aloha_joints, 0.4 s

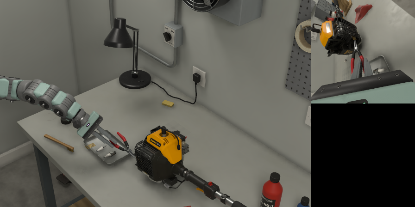R joints -36 -1 -27 28 -43 -17 -143, 518 406 99, 66 40 -64, -13 -77 -62, 9. Torso joints 530. Base. Camera 1711 -519 1379, -58 57 -58, 70 71 -1
[-0.630, -0.014, -0.477, 0.486, -0.750, -0.297, -2.487, 0.08, 0.530, 0.000, 0.000, 0.000]

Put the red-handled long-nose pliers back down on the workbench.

[-0.723, 0.050, -0.446, 0.464, -1.068, -0.390, -2.386, 0.00, 0.529, 0.000, 0.000, 0.000]
